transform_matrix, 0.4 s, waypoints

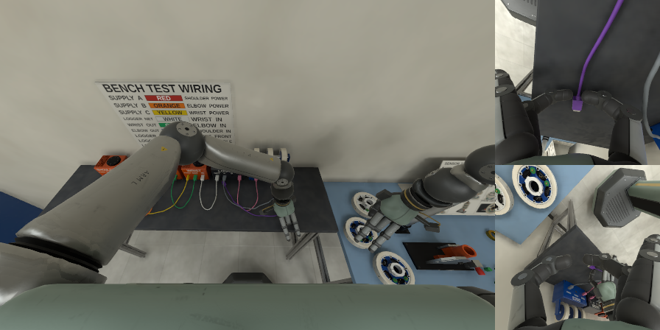R 335 -404 163, 5 17 -98, -80 59 6, 15, tips 0 -17 129, 23 100 132, 0 15 130, -23 103 129. L 415 -158 0, 1 -18 -98, 96 29 -4, 12, tips 0 15 128, 23 -101 131, 0 -14 130, -23 -98 134. Base. Head 0 51. Camera 130 -3 702, 63 0 -78, 0 -100 0
right matrix: -0.594 -0.803 0.051 0.335 -0.787 0.593 0.171 -0.404 -0.168 0.062 -0.984 0.163; gripper: 0.015; thumb: 0.000 -0.017 0.129; index: 0.023 0.100 0.132; middle: 0.000 0.015 0.130; ring: -0.023 0.103 0.129
left matrix: -0.292 0.956 0.009 0.415 0.940 0.289 -0.180 -0.158 -0.175 -0.044 -0.984 0.000; gripper: 0.012; thumb: 0.000 0.015 0.128; index: 0.023 -0.101 0.131; middle: 0.000 -0.014 0.130; ring: -0.023 -0.098 0.134
base: 0.000 0.000 0.000
head: 0.002 0.890

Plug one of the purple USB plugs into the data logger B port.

right matrix: -0.594 -0.803 0.050 0.335 -0.787 0.593 0.172 -0.404 -0.168 0.062 -0.984 0.163; index: 0.023 0.104 0.128; middle: 0.000 0.015 0.131
left matrix: -0.292 0.956 0.007 0.416 0.940 0.288 -0.181 -0.160 -0.175 -0.046 -0.983 -0.001; gripper: 0.000; thumb: 0.000 0.010 0.129; index: 0.023 -0.103 0.129; middle: 0.000 -0.007 0.130; ring: -0.023 -0.102 0.129
head: 0.003 0.888
